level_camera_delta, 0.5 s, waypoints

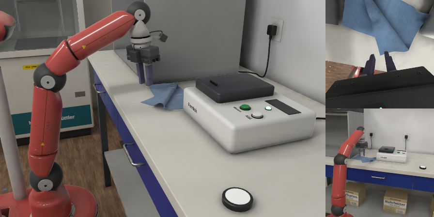R -57 343 1017, 8 100 2, 74 -5 -67, 27. Camera 1315, 0 40 92, 100 0 0

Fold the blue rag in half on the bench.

R517559490498493509500
